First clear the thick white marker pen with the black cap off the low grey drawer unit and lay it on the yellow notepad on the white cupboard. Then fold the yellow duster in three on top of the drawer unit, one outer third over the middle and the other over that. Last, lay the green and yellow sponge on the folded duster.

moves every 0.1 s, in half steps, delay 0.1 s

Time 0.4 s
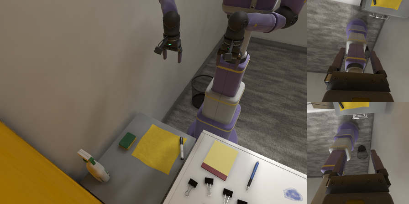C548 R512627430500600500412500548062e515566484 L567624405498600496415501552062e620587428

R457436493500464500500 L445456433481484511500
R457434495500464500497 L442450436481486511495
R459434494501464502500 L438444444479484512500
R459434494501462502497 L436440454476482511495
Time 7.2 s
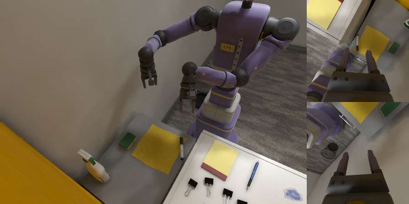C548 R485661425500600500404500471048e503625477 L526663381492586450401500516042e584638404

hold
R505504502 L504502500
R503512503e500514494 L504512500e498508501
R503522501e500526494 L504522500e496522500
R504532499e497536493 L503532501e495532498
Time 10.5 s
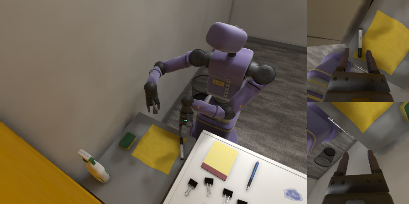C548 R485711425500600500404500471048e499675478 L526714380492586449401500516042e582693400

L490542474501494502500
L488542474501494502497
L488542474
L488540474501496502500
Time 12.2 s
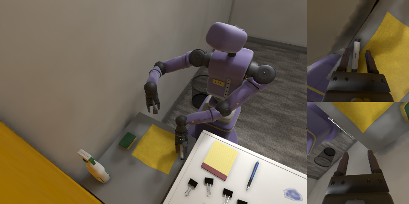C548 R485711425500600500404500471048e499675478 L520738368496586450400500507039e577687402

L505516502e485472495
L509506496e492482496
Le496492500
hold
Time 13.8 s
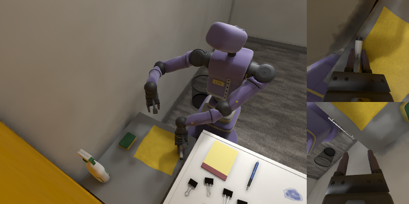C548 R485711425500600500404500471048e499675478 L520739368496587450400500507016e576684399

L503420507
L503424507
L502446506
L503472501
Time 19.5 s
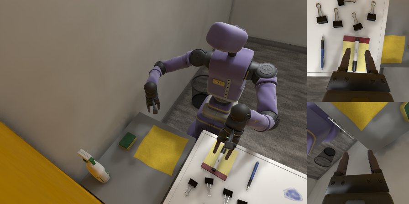C548 R485711425500600500404500471048e499675478 L552671331470586460420499559036e607665365

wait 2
R503504501e500510494 L503498501e499496496
R503512501e498518494 L503496501e496498495
R503518501e498524494 L504496500e490506495
R503524501e498528494 Le488510496
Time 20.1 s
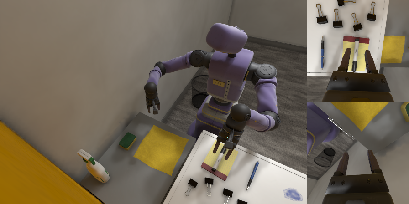C548 R485712425500600500404500471048e499676478 L551671331470586460419499559036e607665365

R503530503e496534495 Le487510494
R501534504e496538495 Le485512493
R501536502e495540493 Le485512493
R503534501e495538493 Le485512495
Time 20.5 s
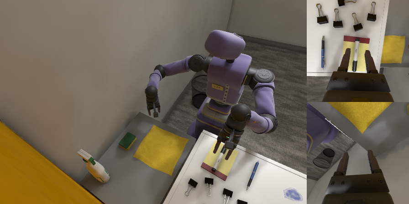C548 R485720425500600500404500471048e499683479 L552671331470586460419499559036e605668363

R503530501e496534495 L503500501e485512495
R503524503e496528495 Le490508495
R503518503e498522494 L503500503e494504496
R503512501e498516494 Le497500497
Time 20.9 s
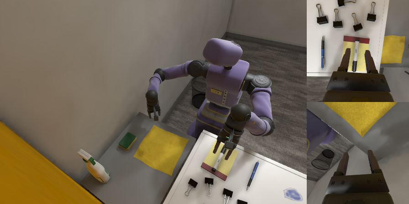C548 R485727425500600500404500471048e498689479 L551671331470586460420499559036e603670362

R503504501
hold
hold
hold
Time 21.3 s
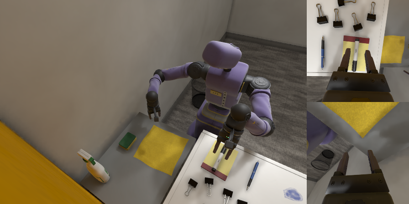C548 R485728425500600500404500471048e497691479 L552671331470586460419499559036e603670361

R515476490505504496497e494500472 L499480520502498499503e501474502
R526456479508508493507e487492454 L496464536e503452503
R520468484506504493500e486480469 L501474525502498499500e501466504
R509490495e489472489 L504490509502500499495
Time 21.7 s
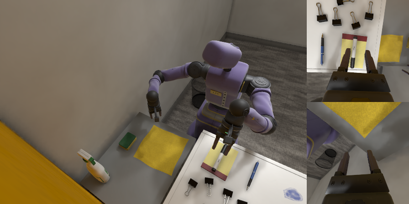C548 R487723422503600504403504474045e496689475 L551667335471587460419500558038e604665361

Re492466501
Re493464505 L503500501500500500500
Re495474498 L503500501
Re496478495
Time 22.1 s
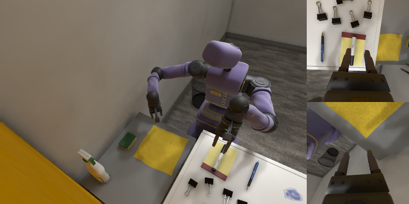C548 R488723422504600505404505474045e494681475 L551666336471587460419500558033e604663362

Re496476495
Re497476497
Re497480493
R503498501500502500500e497478493
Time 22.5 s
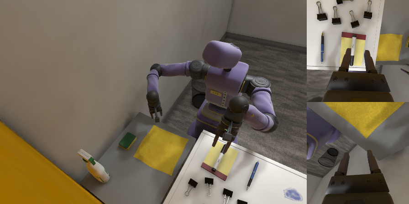C548 R488722422504600505404505474045e493676476 L551666336471587460419500558033e604663362

R510488492502504499496e495478481 L496498518500500500503e499496503
R528462466506510493500e492480450 L482496554502498499500e491482505
R539444440509514490493e492478422 L471502581504496499497e482476509
R542448424507518491500 L465516590e478478510
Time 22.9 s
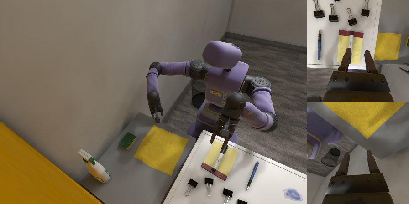C548 R491719418507600506403508478041e493671471 L549665341472587460418500558036e604661362

R540462414502520495497 L463530589502498499492e478482510
R536476407496518500500 L464542586504498499500e474486512
R531490401490518502497 L465548584
R526504398485520506500 L466556579504498500500
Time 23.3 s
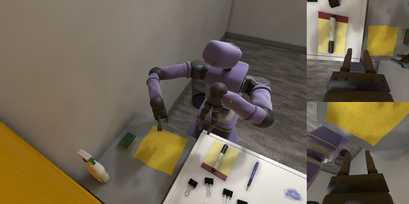C548 R498710402512599508401513491035e493666452 L541670358474588460417500556028e599657365

R521516398482520509496 L466564575504498499496
R517524397478518510500 L468568570504498499500
R514530401474518512497 L471572564
R511536404473520512500 L475578559504498499500e481468518
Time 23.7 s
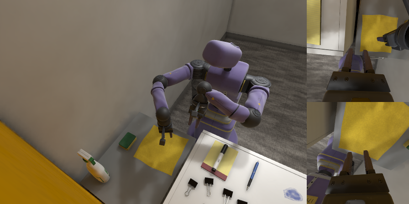C548 R503713376507600494400507506028e499667436 L532686377476589462416500554024e589663369

R509540409471520513497 L479584553504498499497e484460519
R507540416469518514500 L487588539504496500507e474518516
R504540426470518511500 L490594530e478550508
R502540437470520511500 L497598516502500499500
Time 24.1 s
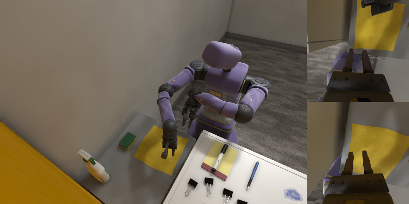C548 R504721356495597474402500520022e506673425 L527705388478590463415500552021e583661373

R501536452470518511500 L504592500502498499500
R502528471475516507500 L511578489
R503520486480514503503 L514558486503500501503
R503510497486510503500 L513538489
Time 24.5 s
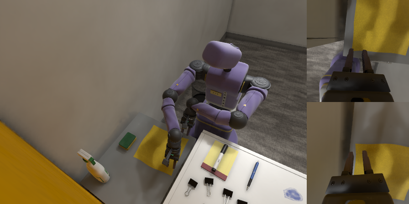C548 R504729344484589457406499533022e510678421 L527725388479590463414501551021e581673373

R503506501 L510520492500500500496
R503502503496502501495 L507508495
L504502499
R501498504500500500500
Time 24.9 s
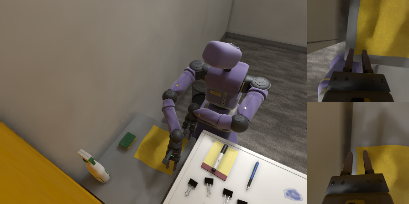C548 R504731343480586452408500538025e510679422 L529731386479591464414500551020e583676372

hold
R503498503
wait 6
R501498504
hold
hold
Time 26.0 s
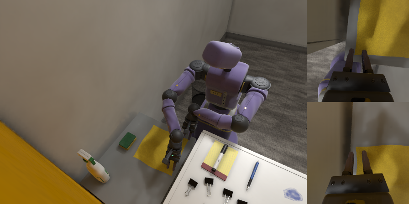C548 R503731344480586452408500538020e510680422 L529731386479591464414500551020e583676372

R503518503 L501518502
R504538505 L500538500
R503542503 L500542500e496520506
R503534503 L501534502
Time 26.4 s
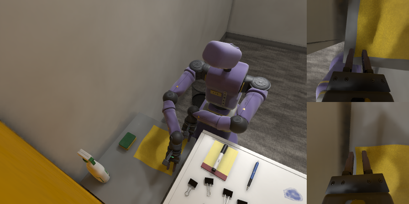C548 R504737344480586452408500538020e510682422 L528737386479591464414500551020e583679372

R504522505500500500500 L503524501
R504514505 L503514503
R503508503 L503508501
R503504503500500500495e512500491 L503506501501498502495
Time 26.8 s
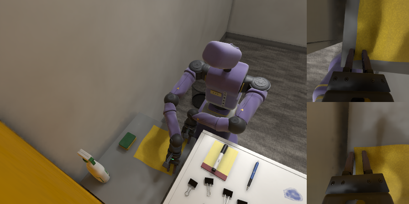C548 R504742344480586452408500538020e512685421 L528742386479591464414500551020e582682373

R501504504 L501504502
R498504505500500500490 L499504503502500499490
L497504503
R498504505502500499497 L497504503499500498496
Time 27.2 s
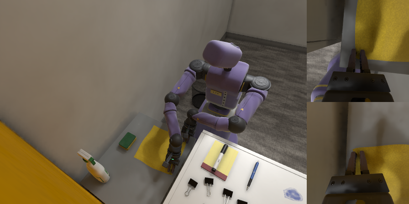C548 R503742344480585452407500538009e512685421 L528742387478591464414499550010e582682374

R496504506 L497504503
R496504506502502499495 L499504503500500500495
R494504507 L497504503
R494504507500500500500 L495504504
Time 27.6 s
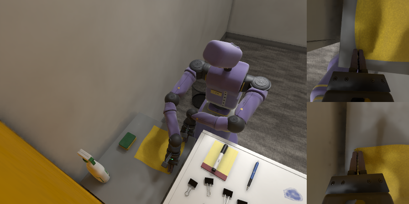C548 R502742344480586452408500538002e512685421 L527742387478591464414500550002e581682375

R496502508
R500502506 L501502502
hold
hold
R507496502494502489500 L509496496493502488500
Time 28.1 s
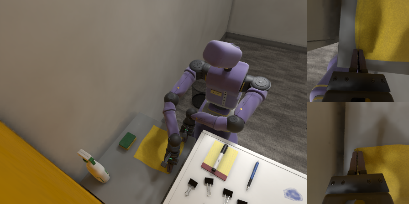C548 R502742344481586452408500538002e512685421 L526742387478591464414500551002e581682375

R514490497487504477500 L520490490485504478500
R522488492484506474500 L530488484482504475500
R533488490482506475500 L540490483482506475500
R536490488480506475500 L544492479480506475500
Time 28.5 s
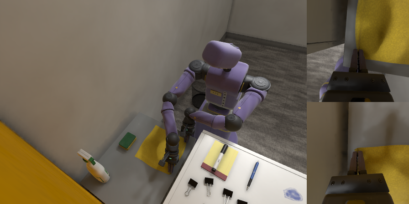C548 R504741343490584446410516540002e510686423 L530741385489589456416515552002e579680376

R534492487480508475500 L542494480480506475500
R526494490481508477500 L533496485478506476500
R518496497481506479500 L522496490480504480500
R511496500487504488500 L511496496489502487500
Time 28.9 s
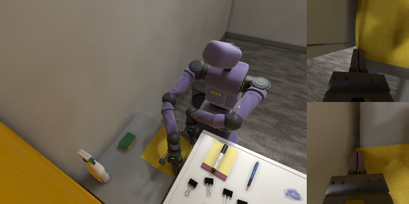C548 R510739340502575434417538541002e509689426 L538740381502582443424538552002e578679377

hold
L504498500
R504498505500500500500
hold
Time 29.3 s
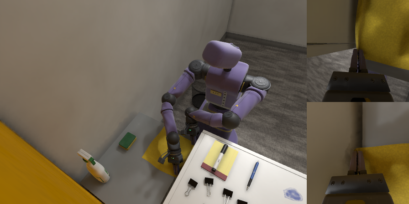C548 R511739339505571430420545540002e508691427 L539739380506579439426545551002e577679378

R503498503
R503496503 L501496502
R500486506 L497486503501500502500e496490501
R495476510503500501500 L494476507504500505500e497482499
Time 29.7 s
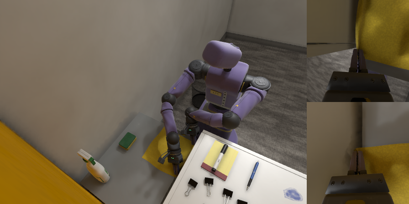C548 R511739339505571430420545540002e508691427 L539739380506579439426545551002e577679378

R487466516507502502500 L486468514512502508500
R478462521509504501500e485468506 L477462517516504513500
R467462527510504503500e484470508 L466464523518504519500
R459468533511504502500 L458470531520504520500
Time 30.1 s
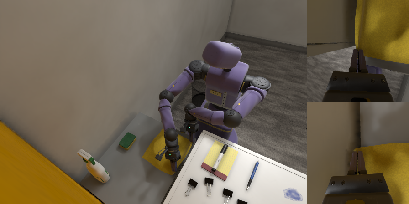C548 R507733342503574433421543543002e505686430 L535732383500584445425536555002e577674377

R454484537511506502500 L451484535520506520500
R452500537512506504500 L451502535519506523500
R457518533510506505500 L455520534517506522500
R464532529508506504500 L462534529513506518500
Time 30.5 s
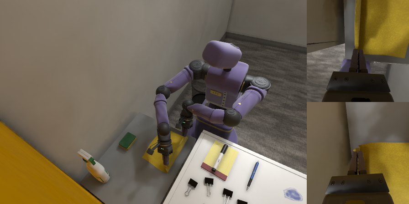C548 R497729350499580440421537550002e501682434 L525729390485590459423515561002e576674378

R472538523505504502500 L472542521509506514500
R483536517505502502514 L482542515505504509514
R491524510503500501512 L491530510503502503512
R496510508500500500508 L496514508501502502513
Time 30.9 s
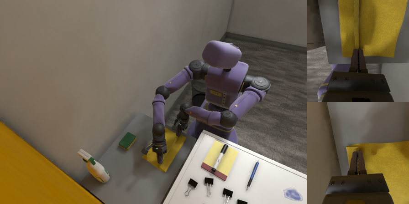C548 R490737354496583444422533554007e501685436 L517738395475591466424503565002e574681381

R496500508 L496504506501504502500
R495498508501500502500 L494500507501508502500
R490500512503500503500 L489500511501512504500
R483498517505500507500 L482500515500518504500
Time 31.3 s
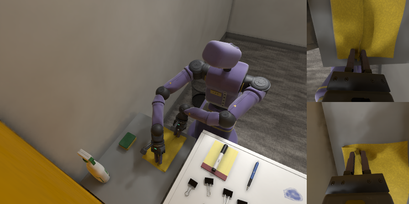C548 R488739356496583444422533553015e501686436 L515740396473591468426502567015e574682382

R480496520505500509500 L479496519500524506500e492496507
R478490521508500510505 L477490519498526507505
R472478523512500515500 L471474519499530509500
R465466526513500518500 L464460522497532510500
